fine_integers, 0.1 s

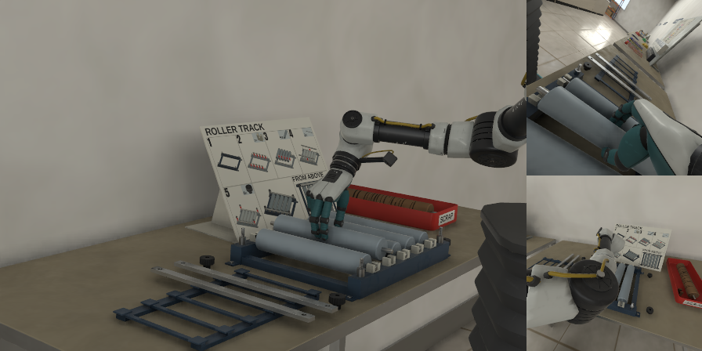R 398 -506 79, 2 4 -100, 53 85 4, 42, tips 15 18 124, 24 75 126, 6 75 125, -10 43 56, -22 42 51. Base. Camera 378 1199 532, 10 -98 -19, -99 -11 5
39824,-50553,7936,8560,30084,659,4197,1521,1815,12443,2366,7508,12553,645,7516,12531,-1044,4320,5614,-2199,4185,5119,0,0,0

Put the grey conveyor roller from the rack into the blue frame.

39850,-50471,7822,8430,30133,674,2697,1799,5321,11318,2177,5602,12118,534,5712,11989,-1079,4273,5552,-2123,4102,5108,0,-6,1
